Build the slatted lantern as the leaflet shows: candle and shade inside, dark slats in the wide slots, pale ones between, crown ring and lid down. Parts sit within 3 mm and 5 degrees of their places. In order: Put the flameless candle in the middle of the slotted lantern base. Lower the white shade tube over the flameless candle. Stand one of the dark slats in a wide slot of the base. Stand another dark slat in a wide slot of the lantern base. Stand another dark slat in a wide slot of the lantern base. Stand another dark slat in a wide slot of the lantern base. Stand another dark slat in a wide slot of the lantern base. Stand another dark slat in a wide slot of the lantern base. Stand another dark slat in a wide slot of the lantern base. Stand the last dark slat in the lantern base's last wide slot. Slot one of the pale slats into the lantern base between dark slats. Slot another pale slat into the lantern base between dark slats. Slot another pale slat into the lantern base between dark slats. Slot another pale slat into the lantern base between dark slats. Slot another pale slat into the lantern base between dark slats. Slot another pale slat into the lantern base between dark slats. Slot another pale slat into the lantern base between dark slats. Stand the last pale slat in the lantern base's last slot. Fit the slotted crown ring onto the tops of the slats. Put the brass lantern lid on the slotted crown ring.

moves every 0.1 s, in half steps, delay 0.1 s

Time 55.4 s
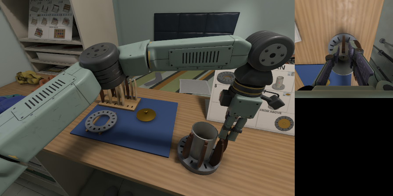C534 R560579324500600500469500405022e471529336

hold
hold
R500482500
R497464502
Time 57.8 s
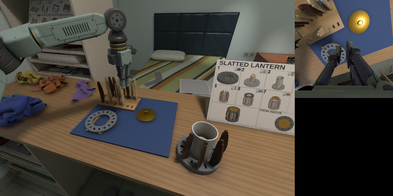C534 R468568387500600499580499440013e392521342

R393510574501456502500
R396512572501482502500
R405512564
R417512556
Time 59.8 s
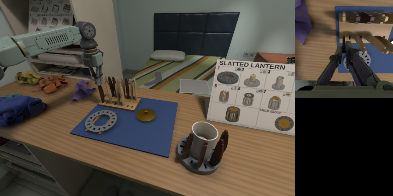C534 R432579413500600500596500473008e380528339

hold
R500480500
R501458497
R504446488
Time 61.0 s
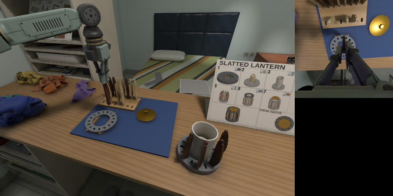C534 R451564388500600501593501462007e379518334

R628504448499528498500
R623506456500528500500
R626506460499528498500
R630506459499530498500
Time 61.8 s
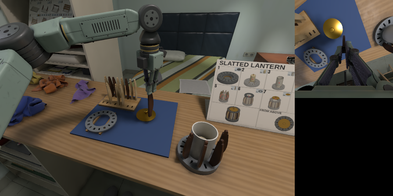C534 R504566368499600500569500428007e418518347

R624506453502528499500
R623506452502528499500
R623506447501526497500
R618508440501518497500
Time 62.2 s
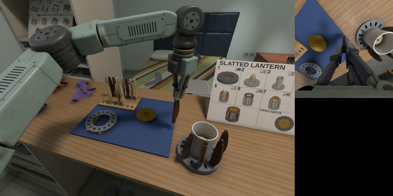C534 R530567358499600500553500415007e442520345

R611510433502510499500
R592510429
R572512430
R543512445
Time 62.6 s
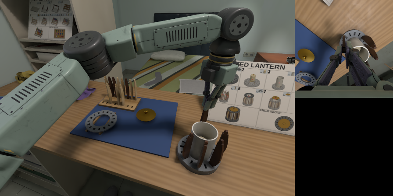C534 R553569344499600500545500411007e464523337

R522512460
R507508481
hold
R500500500
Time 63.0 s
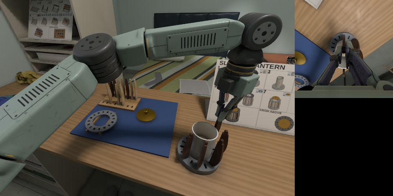C534 R559571335500600501545501411007e470524334

hold
R500502500
R501506502
R499514503
R500518500
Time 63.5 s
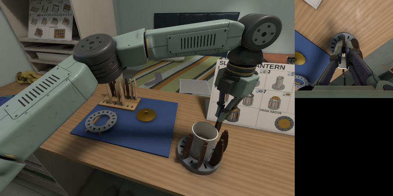C534 R559572336500600500545500411007e470524335

R500522500
R500526500
R500528500
R500518500
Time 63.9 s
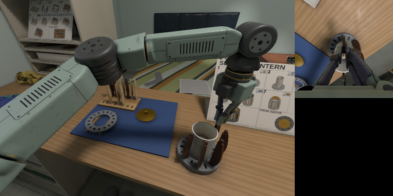C534 R559577336500600500545500411007e469526336

R500508500
hold
hold
R500502500500500500515
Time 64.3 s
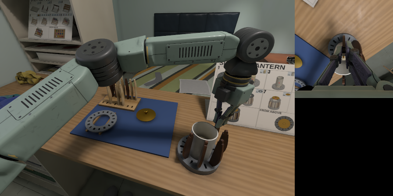C534 R559579336500600500545500411007e469527336

R500502500500500500505
hold
hold
hold
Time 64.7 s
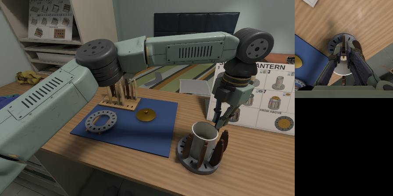C534 R559579336500600500545500411013e469527336

hold
R500482500
R498464501
R489456509
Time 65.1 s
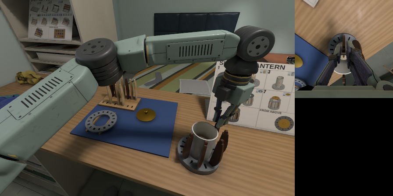C534 R559577336500600500545500411013e469526336

R475460525
R451470547
R429476568
R413484583500498500500
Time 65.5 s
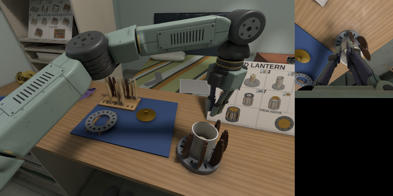C534 R552569342500600500545500411013e465523337

R407490589500494500500
R407496586500482500500
R407498589498470501500
R405500590498462501500
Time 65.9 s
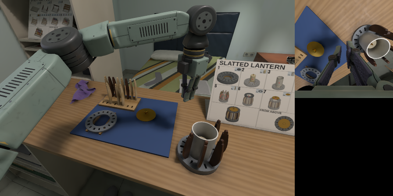C534 R532567361501600501553500415013e446521344

R406502587500458500500
R404504588501456502500
R405504585501458502500
R404504588500458500500
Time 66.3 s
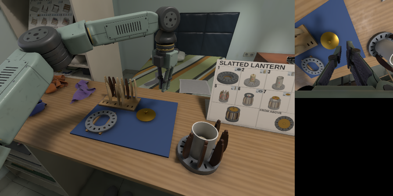C534 R512568379500600500576500435013e430520347

R402506589500458500500
R404508588498458501500
R406510587501460502500
R404510588501470502500
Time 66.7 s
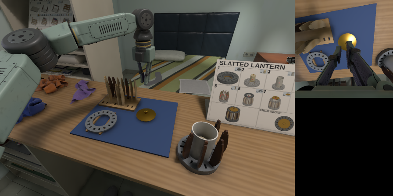C534 R492569398500600499592499461013e419521348

R408510583501482502500
R417510575
R430510565
R451510547
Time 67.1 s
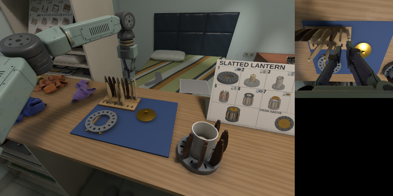C534 R473571415500600500596500473013e414524349

R470510531
R488504515
hold
R500500500
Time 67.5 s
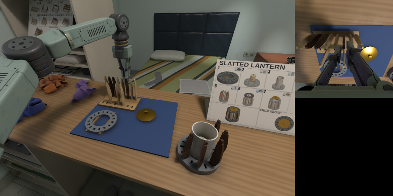C534 R468573420500600500596500472013e414526349

hold
R500502500
R502514499
R501528497
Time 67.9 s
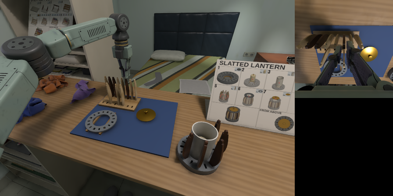C534 R468573420500600500596500472013e414526349

R499532498
R500524500499500498488
R502512499
R500506500
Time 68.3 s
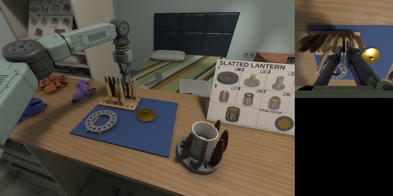C534 R468579420500600500596500472010e412529350

hold
hold
hold
hold
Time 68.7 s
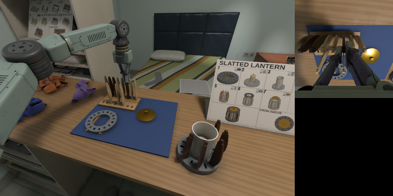C534 R468579420500600500596500472008e412529350

R500480500
R499458498
R497450492
R497460483
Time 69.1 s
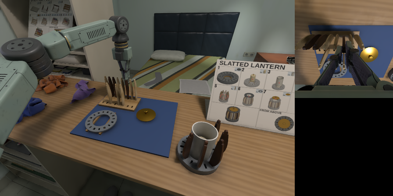C534 R467573420500600500596500472008e412527349

R502480466
R511496446
R537502427
R562496419
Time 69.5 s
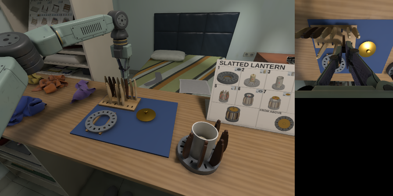C534 R469570411500600501596500472008e407523347

R584486415
R595478417
R602474418
R602474422500502500500
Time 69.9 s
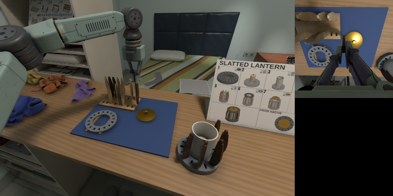C534 R490566392500600500596500472008e412518346

R603478424
R604480426500502500500
R607486422
R602496422500502500500
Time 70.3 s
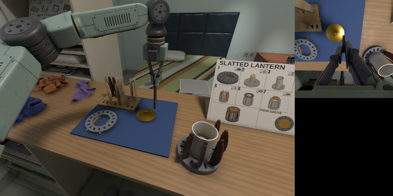C534 R509562377500600500596501471008e424515345

R601508420
R599520417499502498500
R596528416499502498500
R594530420
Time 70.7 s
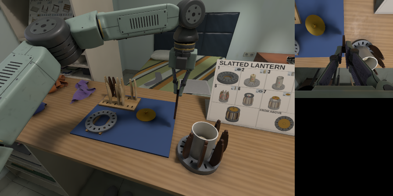C534 R530565360499600500595501470008e441515343

R585526428
R572524438
R552518456
R531514471
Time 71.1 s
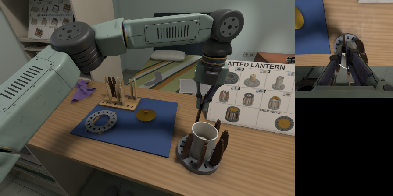C534 R547570346499600500595501469008e457518339

R515508486
hold
hold
hold
R501506502
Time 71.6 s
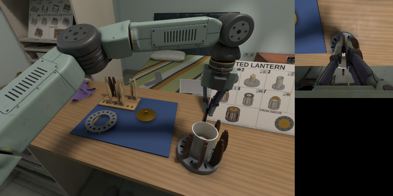C534 R550571343500600500595500469008e460519338

R501514502
R501520502
R500522500
R500524500
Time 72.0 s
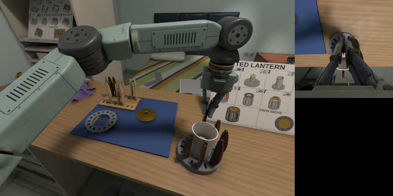C534 R550575343500600500595500469008e460521339

R500528500
R500520500
hold
hold
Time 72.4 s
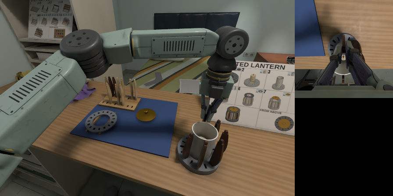C534 R550579343500600500595500469008e460522339

R500502500500500500515
R500502500500500500505
hold
hold
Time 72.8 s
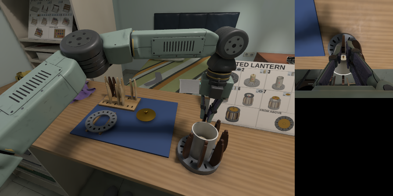C534 R550579343500600500595500469013e460522339

hold
hold
R500482500
R498462501
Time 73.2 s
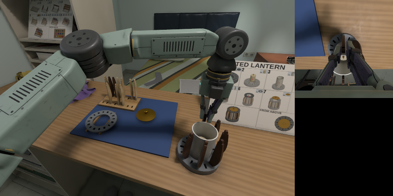C534 R550578343500600500595500469013e460522339

R486456511
R470462523
R442472548
R418478565
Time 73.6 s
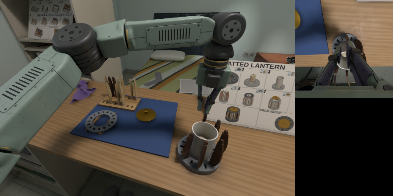C534 R546570347500600500595500469013e457519339

R401484580
R395488584
R393496585
R398498582
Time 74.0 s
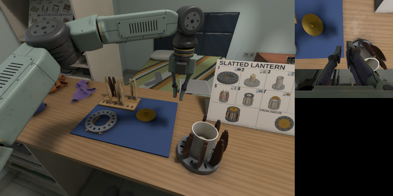C534 R525567363501600500595500469013e439516344

R396500586
R397500585
R394502587
R396504586501498502500
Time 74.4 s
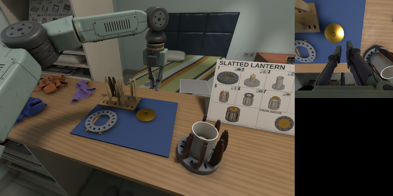C534 R504567381500600500595499469013e422517346

R395506584501496502500
R395506584
R396508583500498500500
R396510583500496500500
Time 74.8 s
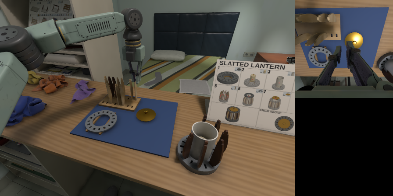C534 R481568399500600500596500471013e410520346

R396510586
R398510582
R408512576
R423512565
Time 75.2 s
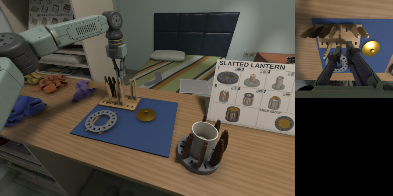C534 R459570417501600499596499472013e404523347

R448510544
R468508527
R485504514
hold
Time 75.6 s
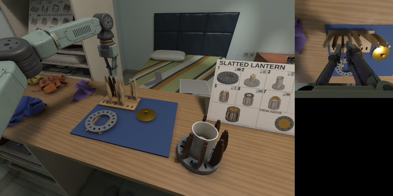C534 R449572425500600499596499472013e405527348

hold
hold
R500516500
R501530502
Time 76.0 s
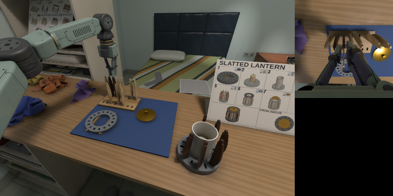C534 R449573425500600500596500472013e405527348

R501532502
R500522500500500500487
R499512498
R500506500
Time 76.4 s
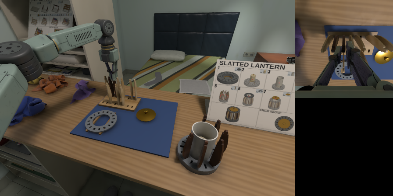C534 R449578426500600500596500472009e403529349

hold
hold
R500480500
R500450500
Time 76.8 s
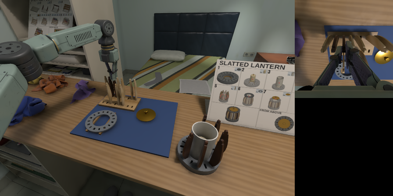C534 R449578426500600500596500472007e403529349

R500410496
R501386490
R502370480
R503372467
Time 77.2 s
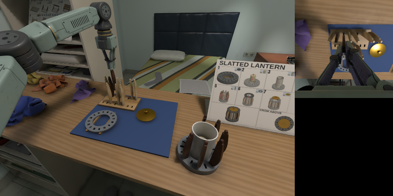C534 R449559424501600500596499472007e407522347

R504386450
R510402433500498500500
R517432421498496501500
R528456409498492501500
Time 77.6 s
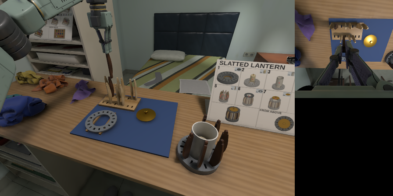C534 R451536413500600501596500473007e408510342

R549482401498482501500
R567500399497474499500e468494487
R585518402497470499500e489506502
R596530412497468499500e507516512
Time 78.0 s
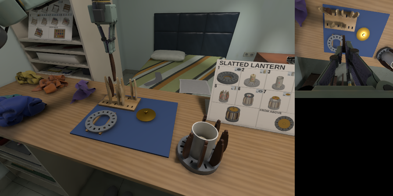C534 R464533390499600501599501490007e399505336

R601538420499468498500e524520520
R609544425499468498500
R610550431499468498500e552524527
R610552434499468498500e560530529
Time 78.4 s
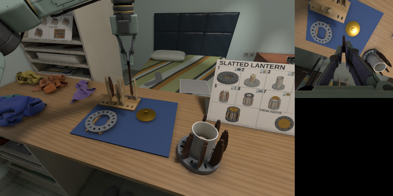C534 R483540376499600501600501510007e404507339

R608556435499468498500
R605558434499470498500e568524519
R603558434499470498500e574532520
R604560436499472498500e577528513
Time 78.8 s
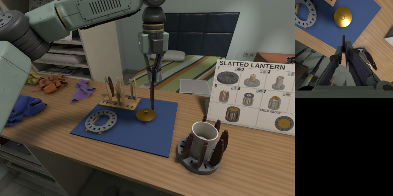C534 R506552362499600500595501532007e418512344

R605558434501478497500e583520505
R605558437502486499500
R594552444
R584546453499498498500
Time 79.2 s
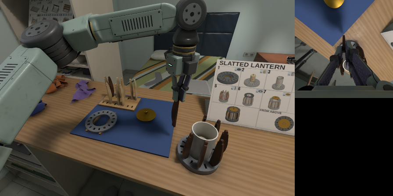C534 R527564349499600500589501545007e436517345

R559534466
R537522479
R518512491
hold
